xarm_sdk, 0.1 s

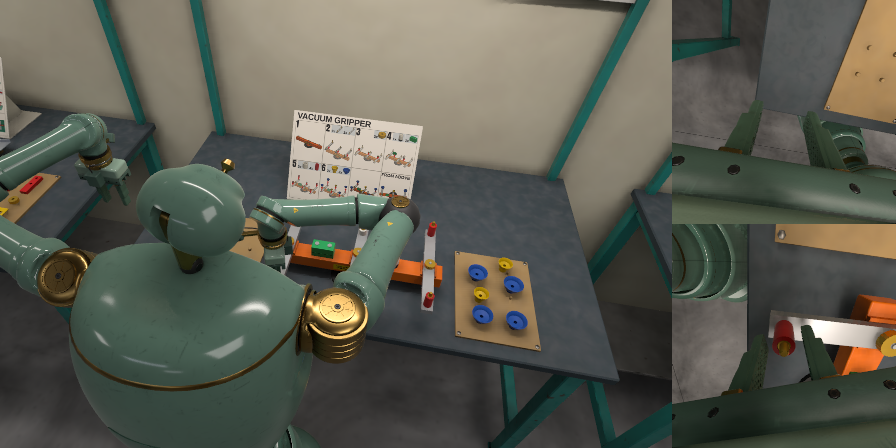R 331 -40 125, 0 0 -100, 94 34 0, 37. L 390 402 242, 0 0 -100, -1 -100 0, 45. Base. Camera -317 -293 1019, 68 11 -72, 18 -98 3
right.set_servo_cartesian([330.9, -40.4, 125.4, -180.0, -0.1, 109.9])
right.set_gripper_position(284)
left.set_servo_cartesian([390.5, 402.4, 242.4, 179.9, -0.2, -0.7])
left.set_gripper_position(345)
base.move(0.0, 0.0, 0.0)

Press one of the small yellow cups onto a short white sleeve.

right.set_servo_cartesian([331.0, -40.4, 125.4, -180.0, -0.1, 109.9])
left.set_servo_cartesian([390.7, 402.4, 242.3, 179.9, -0.2, -0.7])
base.move(-0.1, -0.2, 0.0)
